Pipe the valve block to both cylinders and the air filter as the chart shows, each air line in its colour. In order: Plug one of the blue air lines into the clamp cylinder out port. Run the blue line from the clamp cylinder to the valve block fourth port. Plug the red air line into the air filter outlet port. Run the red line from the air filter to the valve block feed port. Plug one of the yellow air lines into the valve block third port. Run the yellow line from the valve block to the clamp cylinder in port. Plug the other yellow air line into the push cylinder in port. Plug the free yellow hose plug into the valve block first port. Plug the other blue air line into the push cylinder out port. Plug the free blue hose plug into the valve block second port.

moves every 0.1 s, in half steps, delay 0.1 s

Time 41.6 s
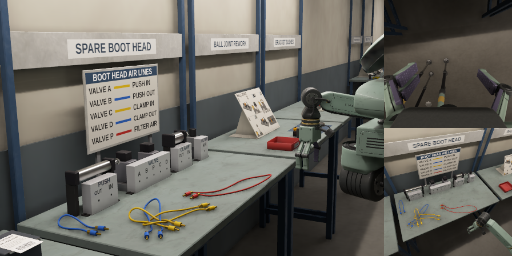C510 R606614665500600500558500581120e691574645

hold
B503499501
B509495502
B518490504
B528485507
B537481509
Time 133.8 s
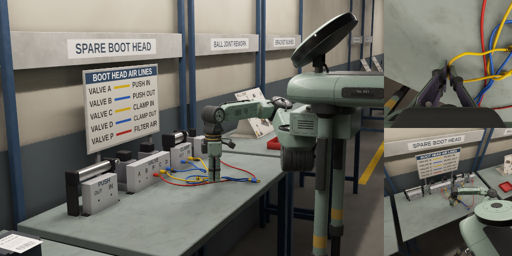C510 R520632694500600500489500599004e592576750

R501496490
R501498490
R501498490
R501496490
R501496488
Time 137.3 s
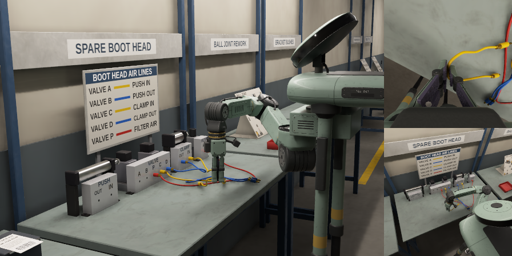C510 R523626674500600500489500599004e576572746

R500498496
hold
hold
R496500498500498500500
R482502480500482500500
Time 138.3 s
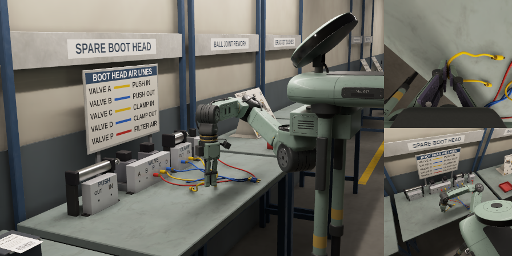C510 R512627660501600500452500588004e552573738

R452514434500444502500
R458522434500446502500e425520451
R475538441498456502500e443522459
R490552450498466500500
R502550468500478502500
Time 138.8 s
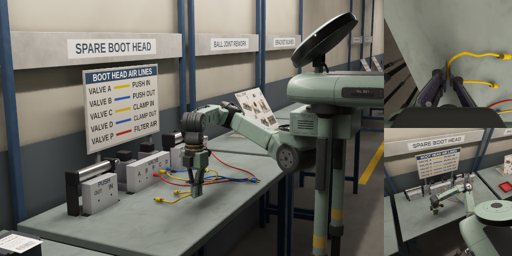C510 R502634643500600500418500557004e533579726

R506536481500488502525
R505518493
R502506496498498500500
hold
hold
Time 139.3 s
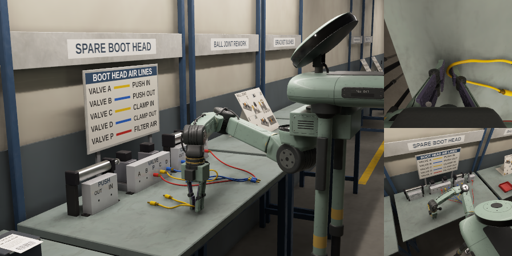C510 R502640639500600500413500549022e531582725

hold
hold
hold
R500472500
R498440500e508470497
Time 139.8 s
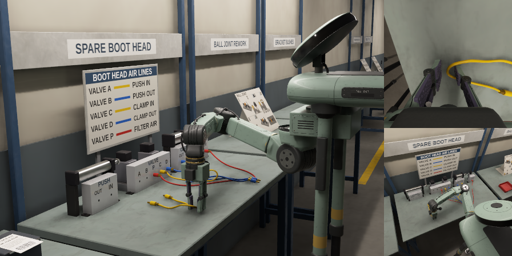C510 R502640639500600500413500549029e531581725

R496416502500504500503e511458493
R491412505500512500504e513456492
R478440512500530500500e513464493
R464476518500548498500e511474495
R449496524500566498500e506482497
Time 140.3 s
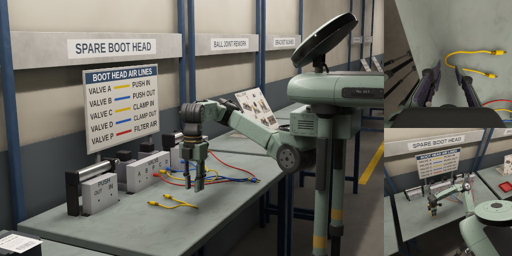C510 R499621641500600500422500563033e534571723

R438504527500578500503e494508499
R434506530500584502500e492512499
R432508532502586500500e497496494
R432508530502586502500e493498491
R434510528500586502503e485518494
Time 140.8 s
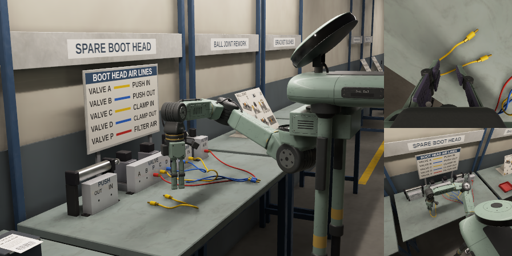C510 R482622649500600500486500599036e533572722

R438514527500580502500
R449520524502566502500
R462528518502550502500
R472534513500534502500
R485524506500518500500
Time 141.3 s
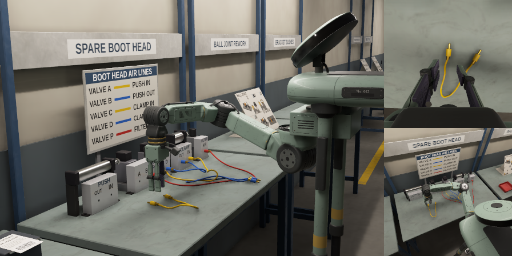C510 R468628655500600501547500588039e529575721

hold
hold
hold
R502520500500500502491
R502540500500500502487e501510506
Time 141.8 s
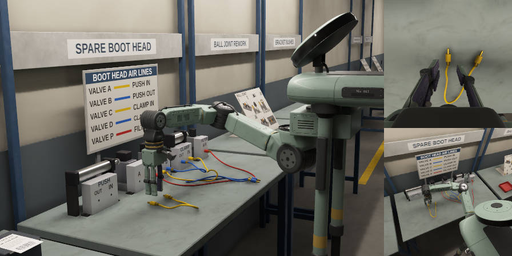C510 R467630655500600501551500586039e529576721

R502548500
R502542500
R502534498
R500522498
hold
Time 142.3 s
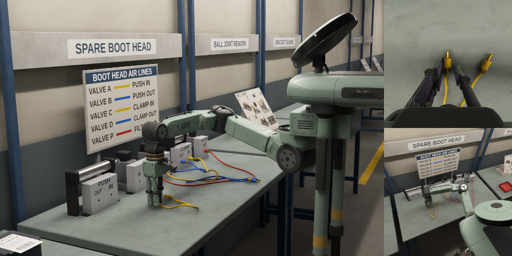C510 R467641655499600501551500586026e529581722

R500504500
R500502500500500502474
hold
hold
R500500500
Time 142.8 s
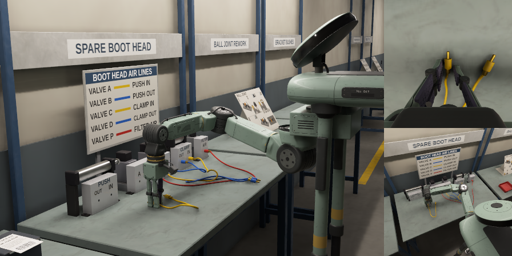C510 R467642655498600500551501586018e529581722

hold
hold
hold
hold
hold
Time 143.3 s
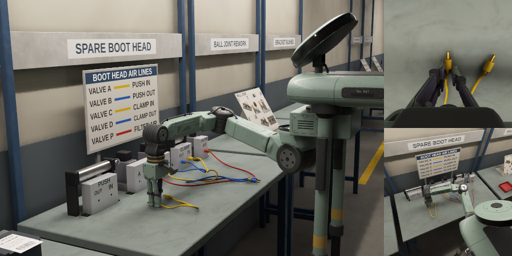C510 R467642655498600500551501586013e529581722

hold
R500474500
R498446500
R490424499e502464484
R477420493500498498500e493462471
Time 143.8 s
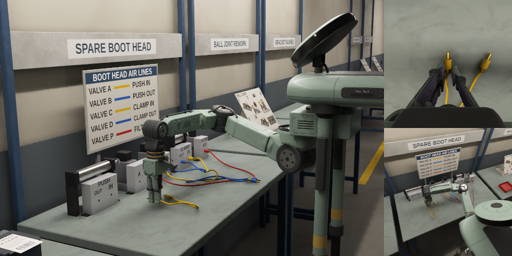C510 R467634655498600500551501586013e529576721

R444448483502496498500e468484450
R408486475502494500500e448506431
R398520480502492502500e444522429
R404534491500494502500e455530440
R423538503500496504500
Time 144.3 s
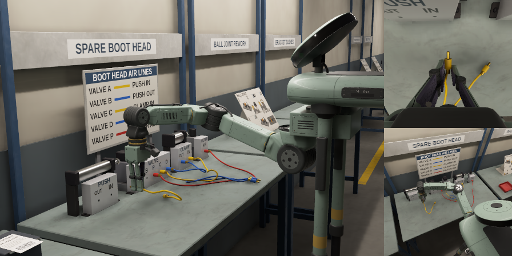C510 R448628651499600501547499588013e517578704

R446538510
R473524509
R492510503
hold
hold
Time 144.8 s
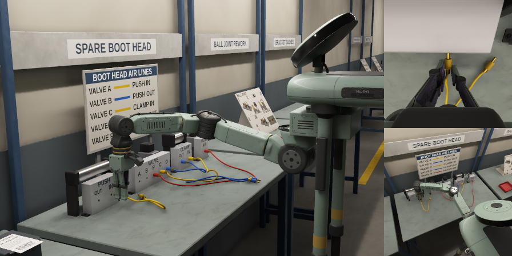C510 R438634652498600501546500589013e515582701

hold
hold
R494500503500500498500
R485500506
R485500508
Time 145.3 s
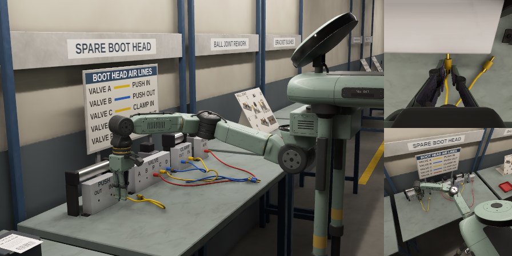C510 R437634653498600501546500589013e514582700

R487500507
R487500507
R485500508
R483502510
R480502512
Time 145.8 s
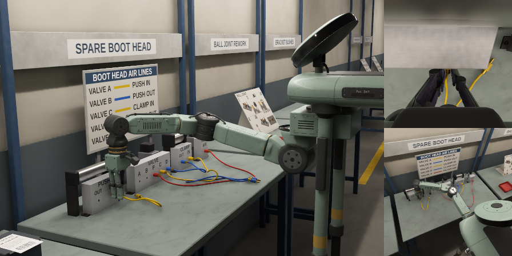C510 R434633655499600501546500589013e513583697

R478502512
R476502513
R480502512
hold
R483502510501500506500
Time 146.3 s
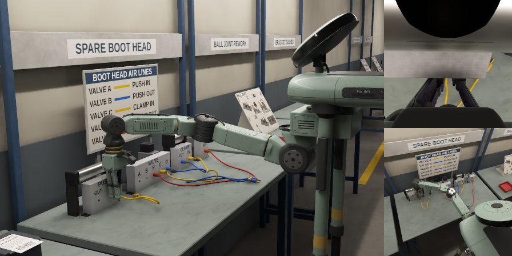C510 R432633655501600500545499589013e511584695

hold
hold
R493500505
R500500500
R502500498e503490506
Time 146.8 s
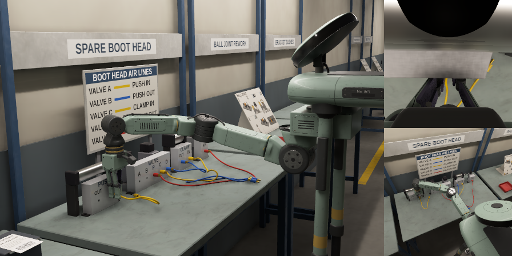C510 R432634655499600501545500589013e512584697

hold
hold
hold
R502498500500500500514
hold
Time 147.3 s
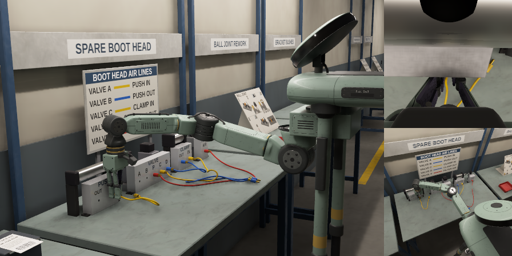C510 R432634655498600501545500589013e512583697

hold
hold
hold
hold
hold
hold
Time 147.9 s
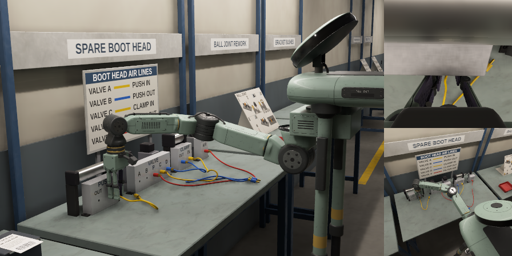C510 R432633655498600501545500589027e513583697

R502472500500502500504
R505448507500506500507
R521452527500520500500
R540476553500536498504e534476556
R556496571498550498500e549478580
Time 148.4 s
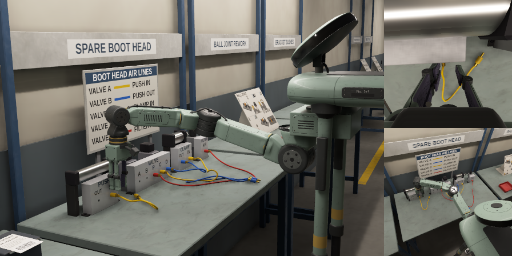C510 R437625661499600501558500581037e517578703

R561508576498554498500e558488588
R553524565498546498500e546498570
R535530544498532498500
R517522522498516498500
hold
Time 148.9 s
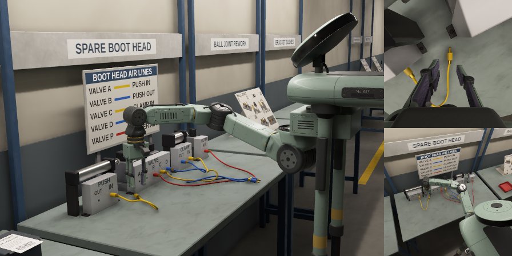C510 R449630675499600500583500556038e528577719

hold
hold
R500520500502498500492
R500540500502498500489
R500548502502498500500
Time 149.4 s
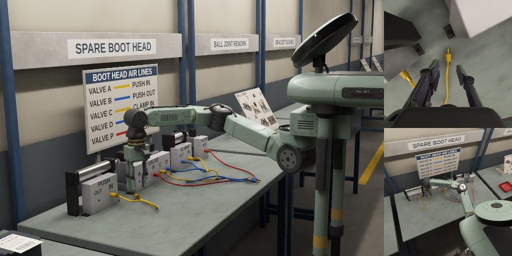C510 R449634675500600501582500557035e527579720

R500544502
R500534500e500510504
R500524500
R500510500
hold
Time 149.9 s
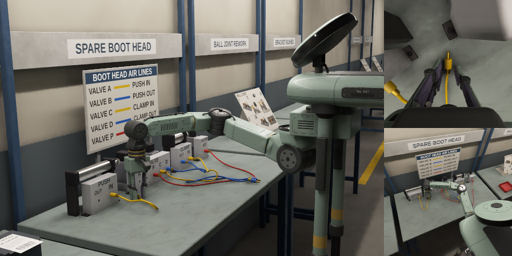C510 R449642675499600501582500557027e527582721

R500502500500500500472
hold
hold
hold
hold
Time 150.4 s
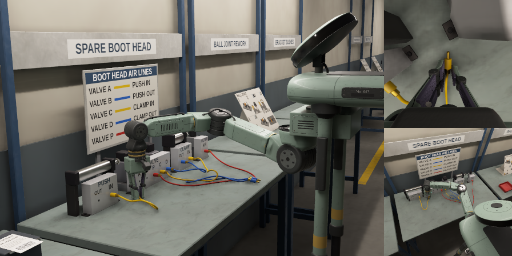C510 R449642675499600501582500557014e527582721

hold
hold
hold
hold
hold
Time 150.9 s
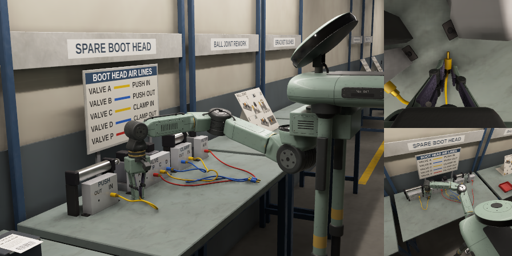C510 R449642675499600501582500557013e527582721

R500472500
R503446504500496500500
R516444518500482500500
R532460536500466500500e535482530
R544480554500454500500e549490546
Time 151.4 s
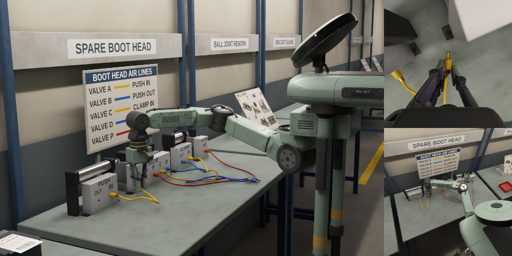C510 R452632679499600501574500568013e531578724

R547498562500448500500e552504553
R529512558500454498500e539514541
R512518548500466498500e521516525
R501512526500482498500
hold
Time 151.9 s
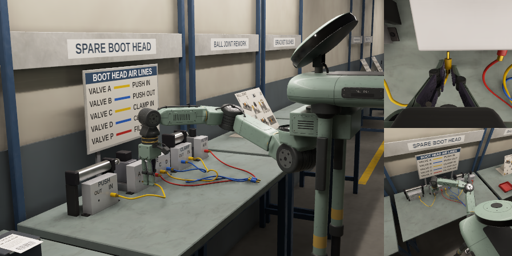C510 R459634692499600501546500589013e540580733

hold
hold
R496500503
R489500507
R487500508
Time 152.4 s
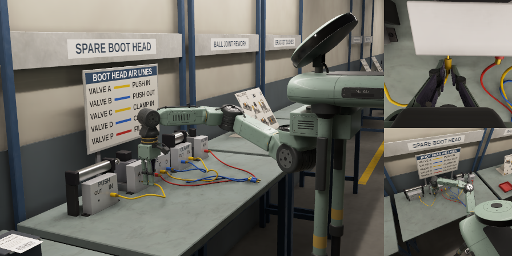C510 R458634693499600501546500589013e539581732

R487500507
R485500506
R485500506
R483500510
R480502512
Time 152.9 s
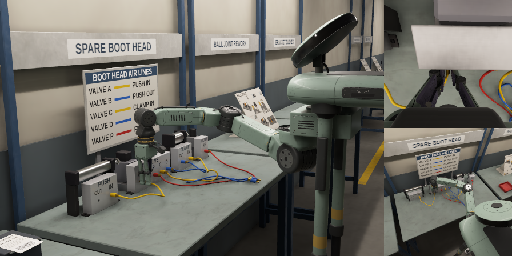C510 R454633695500600500546500589013e537582731

R480502512
R476502513
hold
hold
R494500503
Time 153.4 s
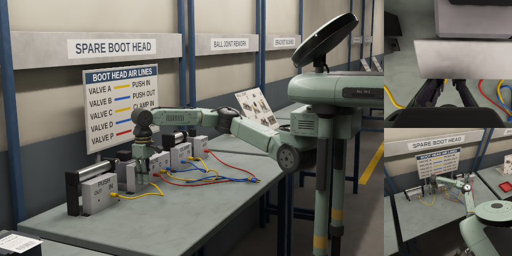C510 R453633695501600500545499589013e535582729

R502500498
R504500498502500504500e509490505
R504498498
hold
hold
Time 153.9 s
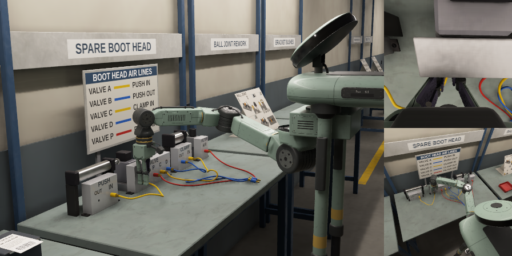C510 R453634695498600501545500589013e537581730

R500500500
hold
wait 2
R502500500500500500514
hold
hold
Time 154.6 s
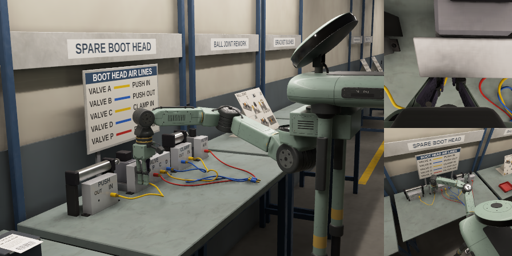C510 R453634695498600501546500589017e537581730

hold
hold
hold
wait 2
R500472498
R504442498500498500503
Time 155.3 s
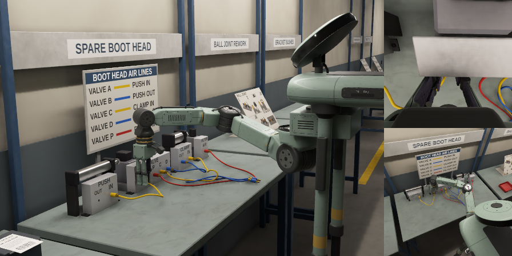C510 R453632695499600501545500589027e537580730

R517426506500494500500
R536428518500488500500e531462510
R566458536500480498500e560476535
R593488551500470498500e582496556
R604504557498466498500e597512564
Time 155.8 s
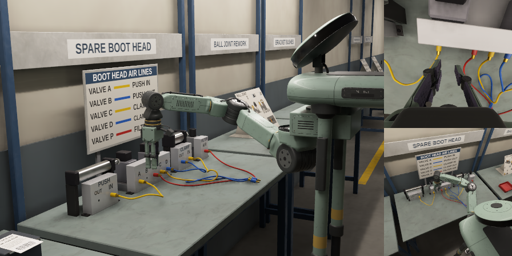C510 R467618702498600501531499595030e549574737

R610506558498464498500e604516559
R606506555498466498500e601518548
R604508555500466496500e602524542
R602512555500466496500e599526534
R591518547498470496500e598512522
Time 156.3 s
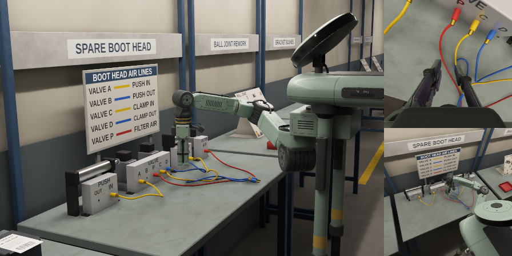C510 R498620718499600500496499600030e578580750

R566530534498478498500e579496510
R544540523500486498500e554504506
R519528510500494498500
hold
hold
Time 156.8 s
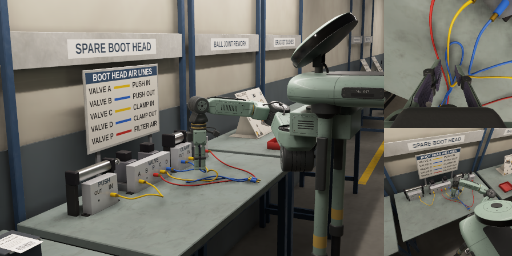C510 R506626722500600500487500599030e591581751

hold
R520508504500488500493
R537516509500478500487
R543522511500474500500
R537526510500476500500
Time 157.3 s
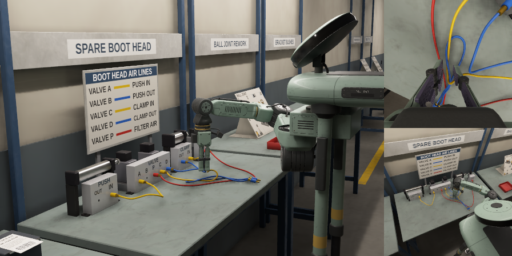C510 R513629724500600500474500597017e597585752

R524536505500484498500
R510542501e510518503
R502534500500500500500e506508501
R500524500
hold
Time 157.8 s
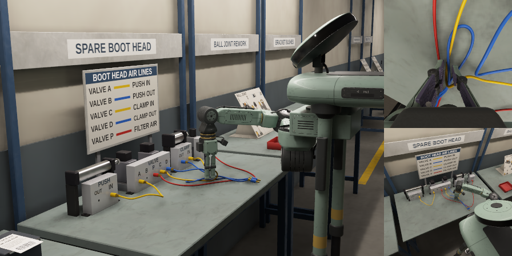C510 R516638724500600500468500595017e601590753

R500504500
R500500500500500500483
R500500500
hold
hold
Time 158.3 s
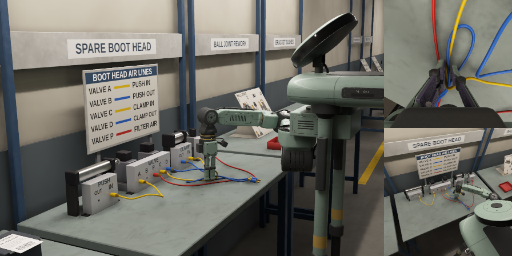C510 R516638724500600500468500595006e601590753

hold
hold
hold
hold
hold
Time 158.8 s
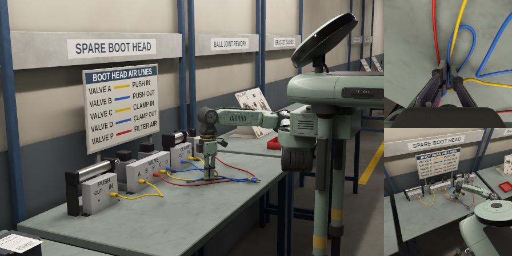C510 R516638724500600500468500595004e600590753

hold
R489488491500492500500
R480478481500484500500
R475476475500480500500
R477480473500478500500
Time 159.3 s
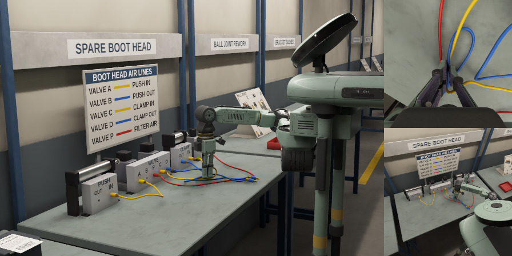C510 R512635721500600500459500591004e595588753

R482484470500476500500
R482488466500476500500
R482492462500474500500
R484494462500474500500e468492496
R486494462500476500500e470494496
